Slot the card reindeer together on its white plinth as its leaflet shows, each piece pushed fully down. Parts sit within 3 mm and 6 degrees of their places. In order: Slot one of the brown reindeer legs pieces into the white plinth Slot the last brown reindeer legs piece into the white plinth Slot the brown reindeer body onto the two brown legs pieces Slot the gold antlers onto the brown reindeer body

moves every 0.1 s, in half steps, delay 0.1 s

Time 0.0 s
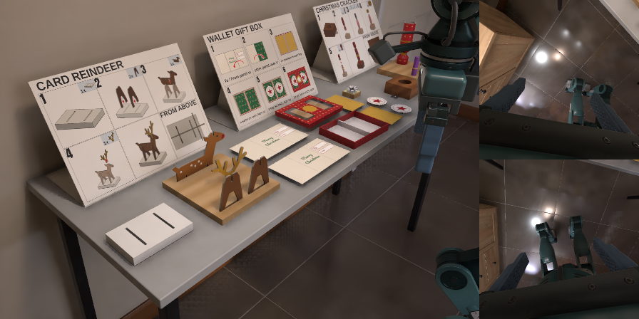C531 R634590474500600500534500594110e648563541 L569580388499600500533500594110e631545349

hold
B503501496
B510504485
B521508471
B531512458
B540515447
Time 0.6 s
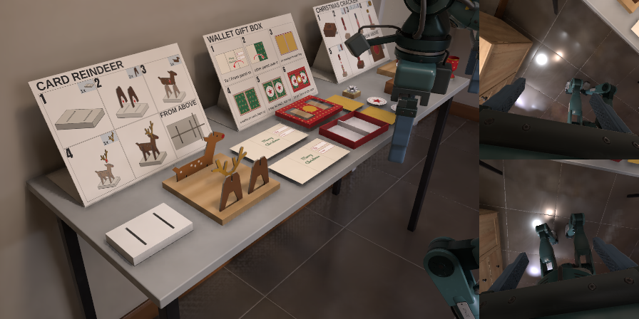C531 R629590478500600500540500592110e648563543 L559580395499600500539500592110e622545352

B546517438
B551518431
B553519428
B552518429
B550517432
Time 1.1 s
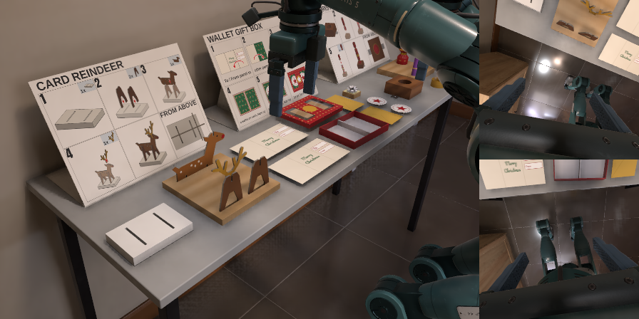C531 R611590496500600500561500579110e646563554 L523580434499600500561500580110e575545375

B545516438
B539514447
B530511458
B520508471
B510504485
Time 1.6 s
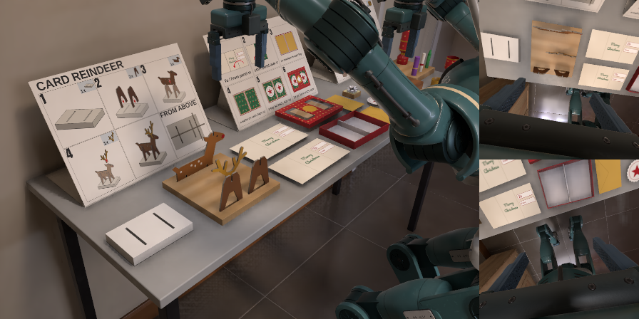C531 R601590514500600500576500565110e647563565 L502580471500600500576500566110e538545405

hold
hold
hold
hold
hold
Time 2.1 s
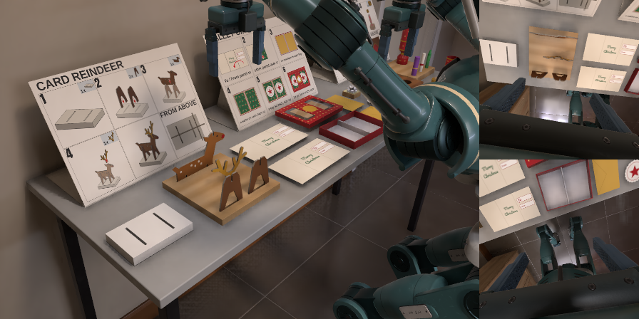C531 R601590515500600500577500564110e647563566 L501580474499600501576500564110e535545409

E510500
E535499
E569498
E598498
E614498
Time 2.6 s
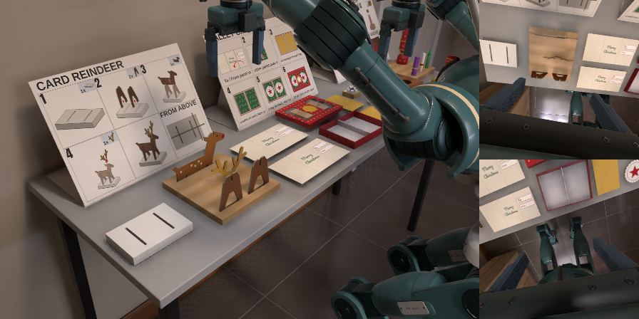C531 R601590515500600500577500564110e647563566 L501580474499600501576500564110e535545409

E612498
E591498
E557498
hold
hold
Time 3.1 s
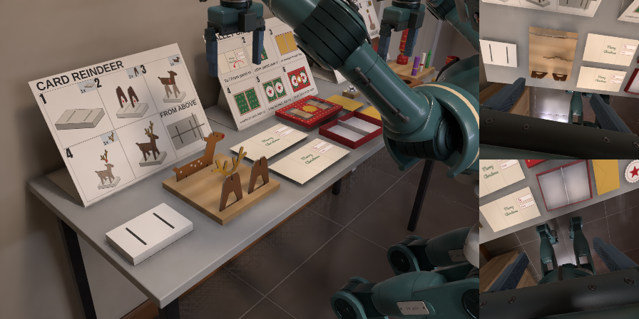C531 R601590515500600500577500564110e647563566 L501580474499600501576500564110e535545409

hold
hold
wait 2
L499514490500484500460
L498526480500468500460
L497530476500464500460
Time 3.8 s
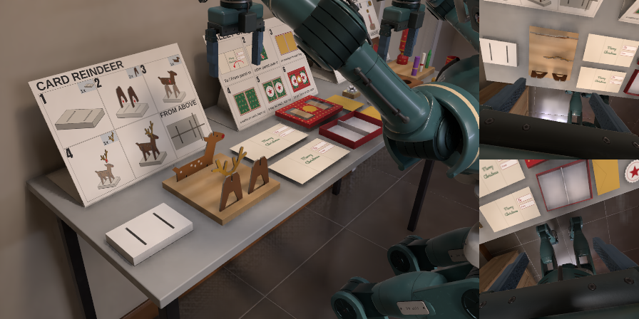C531 R601590515500600500577500564110e647563566 L501581474499600501575500566108e535545408

L499530476500462500460
L499532476500462500460
L498532478500464500460
L498532478500464500464
L498530478500462500500
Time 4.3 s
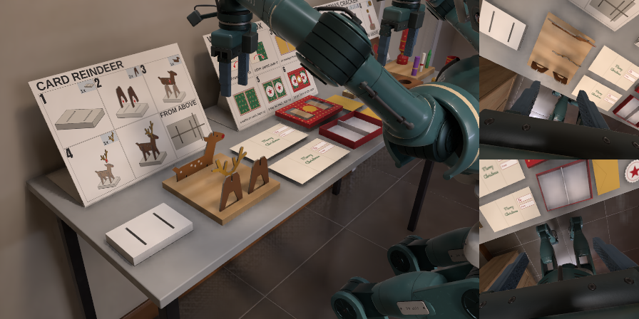C531 R601590515500600500577500564110e647563566 L500590466499600501545500589059e535548401

L497530476498462500500
L497532476498464500500
L498532478500464500500
L498530478500464500500
L498532478500464500500
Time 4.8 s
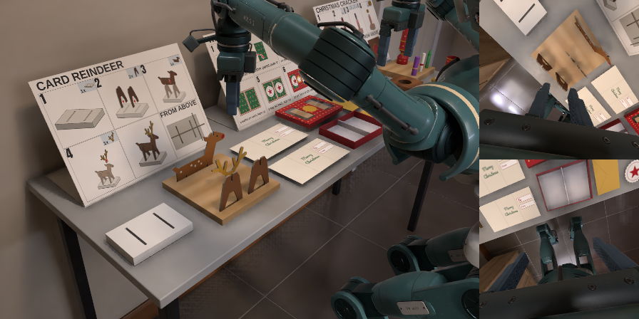C531 R601590515500600500577500564110e647563566 L499599460499600500511500599032e535552394

L498532478500464500500
L499532476500462500500
L498532478500462500500
L498532478500464500500
L498532478500464500500
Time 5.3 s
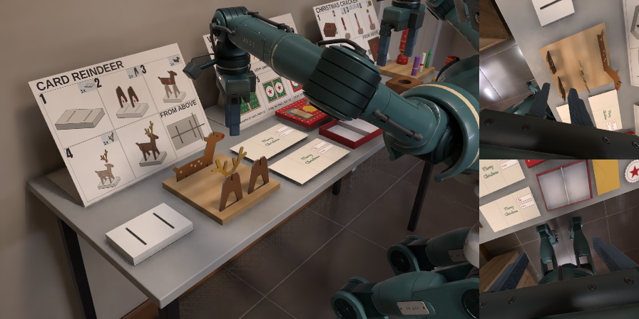C531 R601590515500600500577500564110e647563566 L499608454499600500475500597032e536556388

L498532478498464500500
L498532480498464500500
L498532480500462500500
L498534480500464500500
L498536484500468500500
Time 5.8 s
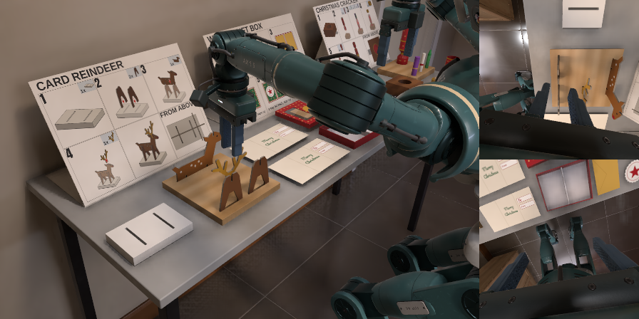C531 R601590515500600500577500564110e647563566 L498617448500600500443500582032e538559384

L499536490500472500500
L501524494500484500500
hold
hold
hold
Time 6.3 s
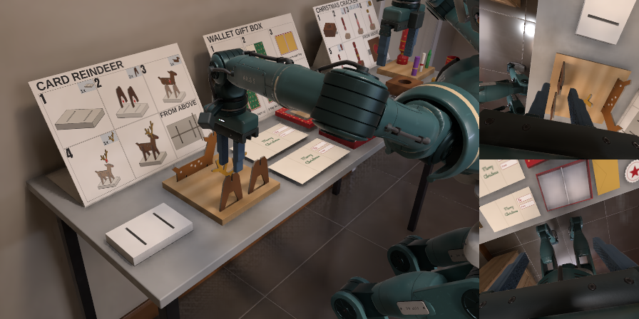C531 R601590515500600500577500564110e647563566 L498624445500600500428500569032e538561382

L499526508e493500507
L499552514
L499558512
L500552504
L502542500502500502500
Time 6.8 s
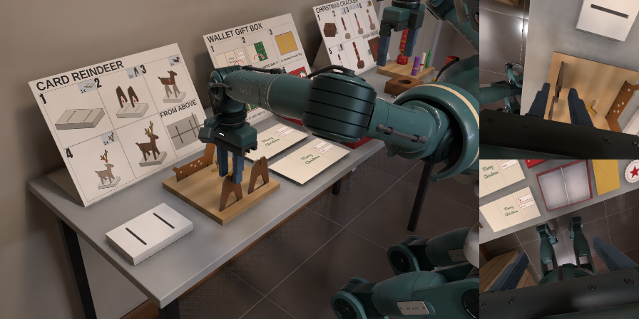C531 R601590515500600500577500564110e647563566 L498633447500600500428500569032e535563384

L502532500
L500514500
L500504500
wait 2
L500500500500500500468
hold
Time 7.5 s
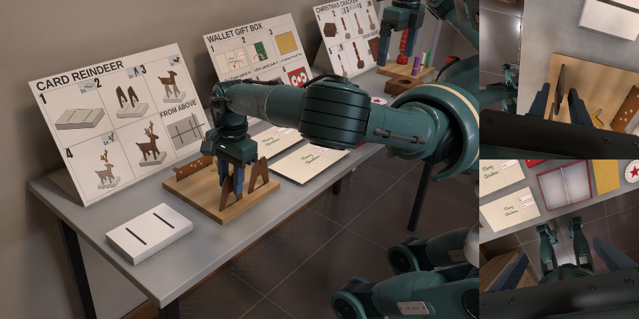C531 R601590515500600500577500564110e647563566 L498640447499600501428499569032e534565384

hold
hold
hold
hold
hold
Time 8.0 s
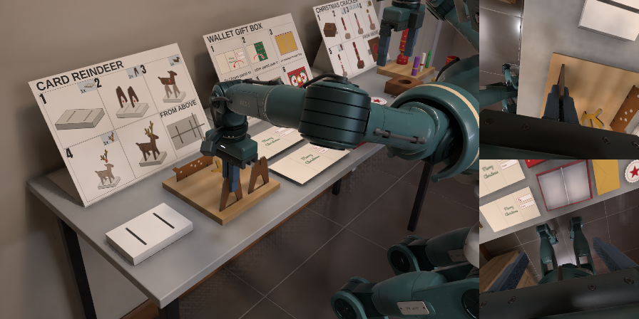C531 R601590515500600500577500564110e647563566 L498640447499600501428499569004e534565384

hold
L500486500
L498474500500498500500
L498462500500488500500
L494456497500478500500
L488454495500470500500
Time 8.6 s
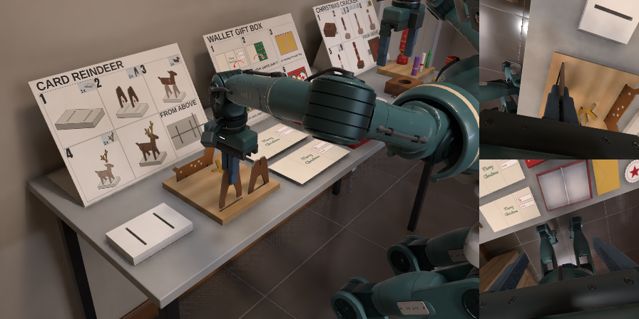C531 R601590515500600500577500564110e647563566 L498635447499600501425499566004e535563384

L481456490500466500500
L472464483500464500500
L464472478498464500500
L458480478498464500500
L456486475500464500500
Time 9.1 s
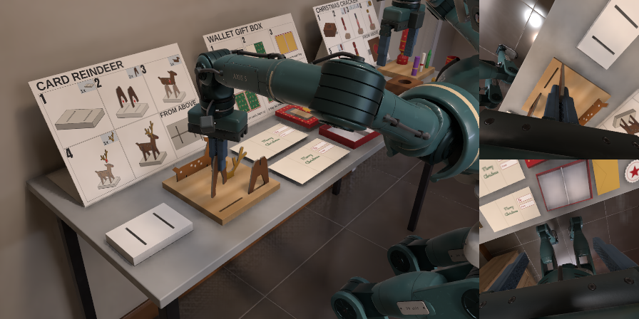C531 R601590515500600500577500564110e647563566 L490623443499600500407499536004e537559385

L457494473500464500500
L454498475500464500500
L454500475500464502500e492494515
L455500473500464502500
L455500473498466500500
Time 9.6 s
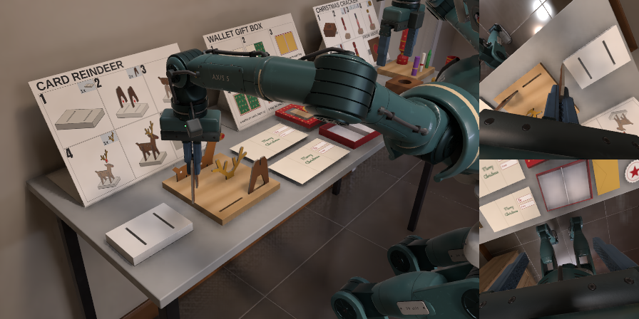C531 R601590515500600500577500564110e647563566 L479622437500600501400500506004e536558388

L454500475498466500500
L454500475500464502500
L457500473500464502500
L457502473500464500500
L454500475500464500500
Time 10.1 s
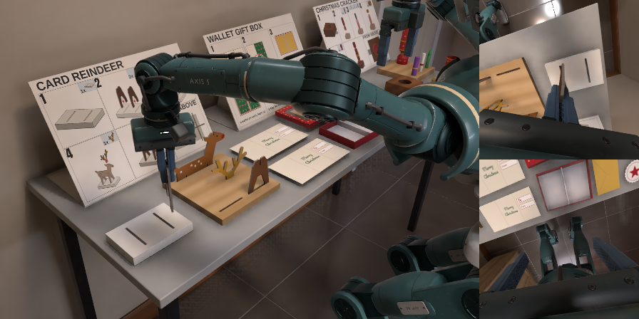C531 R601590515500600500577500564110e647563566 L466622428500600500405500469004e532559392

L454502475500464500500
L454504475500464502500
L456508475498466502500
L458514476498466502500
L470528483500472500500
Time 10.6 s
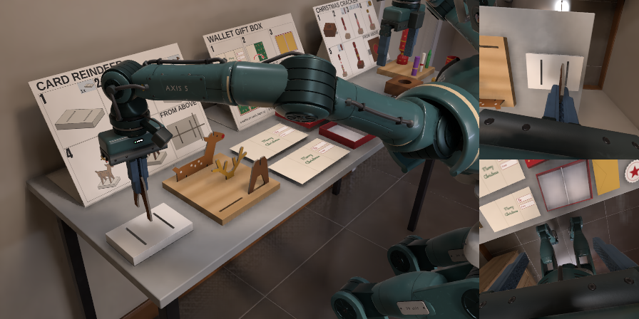C531 R601590515500600500577500564110e647563566 L453623422500600500421500439004e526562400

L483538488500480500500
L491528493500488502500
hold
L500500500500500500500
hold
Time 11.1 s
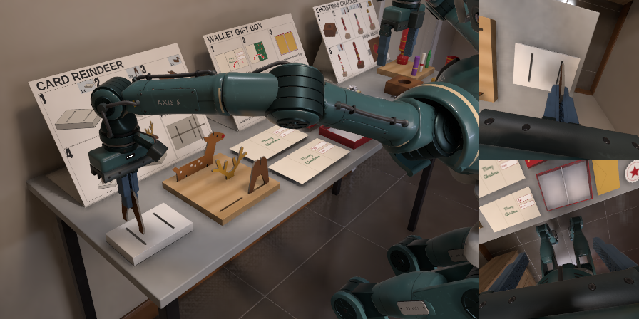C531 R601590515500600500577500564110e647563566 L450629419500600500430500428004e523567403

hold
L502510502
L500520502
L498526500
L500526500
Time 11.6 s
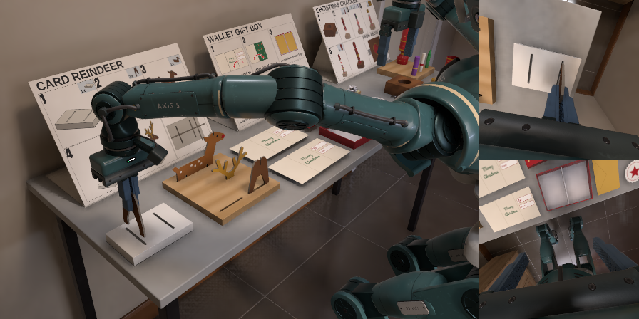C531 R601590515500600500577500564110e647563566 L450632420500600500430500429004e522567403

L500520500
L500512500
L500506500
L500502498
L500502498
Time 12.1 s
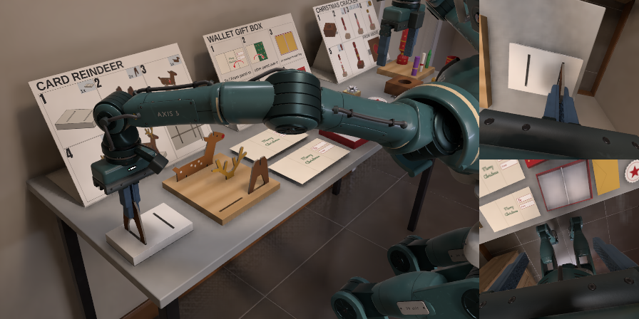C531 R601590515500600500577500564110e647563566 L450636420500600500430500429004e522569402

L502504500
hold
L500504500
hold
hold
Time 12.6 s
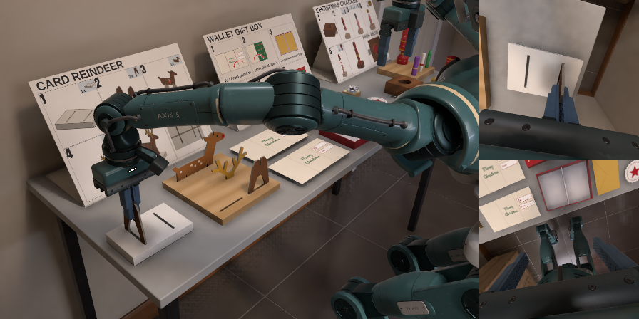C531 R601590515500600500577500564110e647563566 L450637419500600500430500429004e522569402

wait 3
L500504500
L500510500
L500514500
L500512500
L500506500
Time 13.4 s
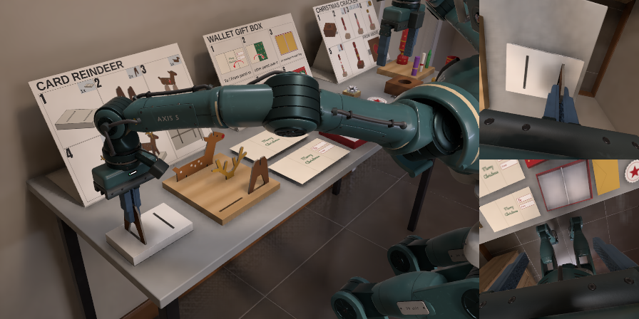C531 R601590515500600500577500564110e647563566 L450639419500600500430500429004e521570402

hold
hold
L500502500500500500529
L500500500
hold
L500498500
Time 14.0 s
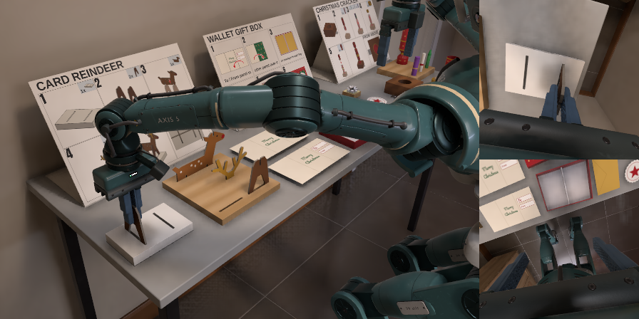C531 R601590515500600500577500564110e647563566 L450639420500600500430500429012e522570402

hold
hold
hold
hold
hold
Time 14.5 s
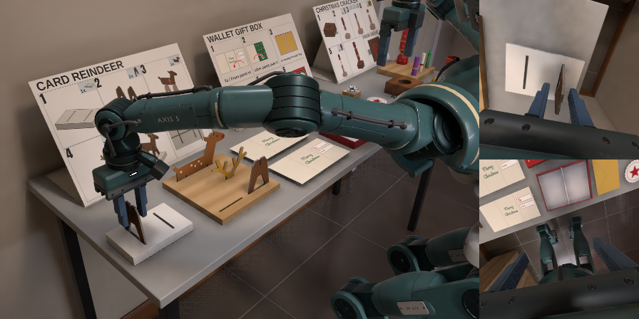C531 R601590515500600500577500564110e647563566 L450639420500600500430500429033e522570402

L500462500e503482508
L502424502500504500500e509466511
L511420511500516500500
L524440517500530498500
L539460526500538498500
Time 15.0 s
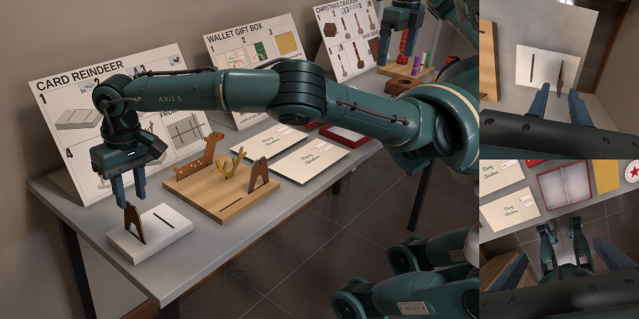C531 R601590515500600500577500564110e647563566 L451626420499600500426500432033e524565403

L551474535500538500500
L556486540500538500500
L558494540500538500500
L558498540500538498500
L558500538500536498500
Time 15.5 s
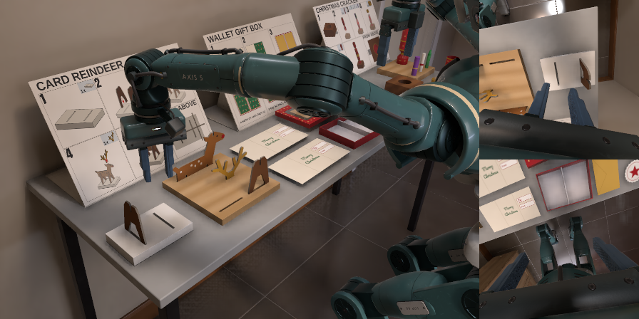C531 R601590515500600500577500564110e647563566 L463620429499600500408499460033e531558395

L558500540500536498500
L558500540502538500500e515488488
L560500540502538500500
L560500540500538498500
L558500540500538498500
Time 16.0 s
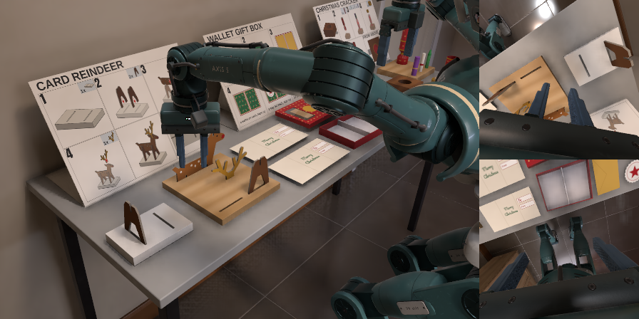C531 R601590515500600500577500564110e647563566 L479620440499600500400499495033e536555390

L556500540500536498500
L558500540500536500500
L558500540500538500500
L558500540502538498500
L558502540502538498500
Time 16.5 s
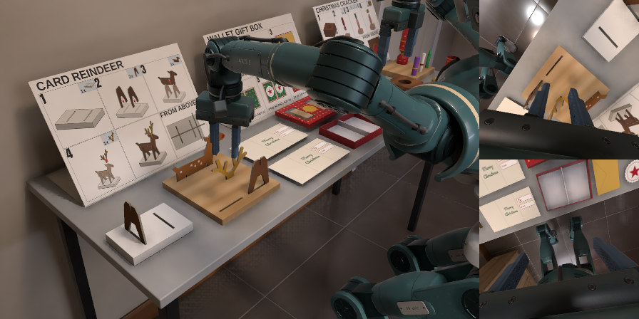C531 R601590515500600500577500564110e647563566 L496620452499600500406499534033e537554390

L558506540500538498500
L554510538500536498500
L545522531500532500500
L534534524502528500500
L519524512502516498500
